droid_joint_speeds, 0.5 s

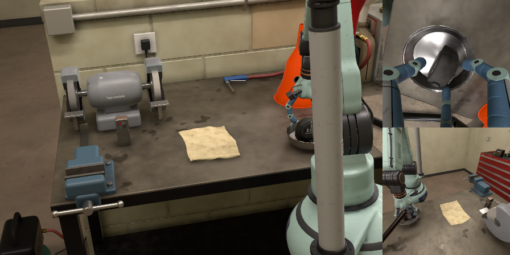R joints 59 11 131 10 35 -22, 173 -301 72, -1 0 -100, 71 -71 -1, 67, tips 0 -47 147, 34 20 147, -34 20 146. Torso joints 288. Camera -303 978 786, 51 -71 -48, -82 -56 -5

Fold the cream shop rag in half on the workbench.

[-0.42, -0.20, -0.13, -0.10, 0.28, 0.50, 0.53, 0.000, 0.000, 0.000, 0.000, 0.000, 0.000, 0.000, 0.000, 0.000, 0.000]
